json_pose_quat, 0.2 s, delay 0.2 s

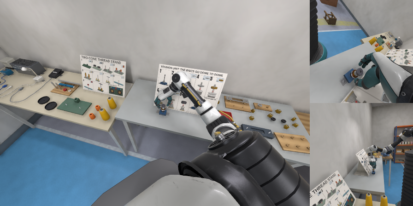R 434 -347 89, 0 0 -100, 38 93 0, 42, tips 15 18 125, 24 76 125, 7 75 125, -10 41 65, -22 40 58. Base. Head -32 50. Camera 58 -46 688, 54 -34 -77, -53 -85 0
{"arm": {"position": [0.434, -0.347, 0.089], "rotation": [0.000, -0.192, -0.981, -0.002], "gripper": 0.042, "thumb": [0.015, 0.018, 0.125], "index": [0.024, 0.076, 0.125], "middle": [0.007, 0.075, 0.125], "ring": [-0.010, 0.041, 0.065], "little": [-0.022, 0.040, 0.058]}, "base": [0.000, 0.000, 0.000], "head": [-0.560, 0.873]}

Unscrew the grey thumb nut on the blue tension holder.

{"arm": {"position": [0.433, -0.348, 0.089], "rotation": [-0.001, -0.465, -0.885, 0.001], "thumb": [0.015, 0.017, 0.125], "index": [0.024, 0.076, 0.126], "ring": [-0.010, 0.040, 0.066], "little": [-0.021, 0.039, 0.060]}}
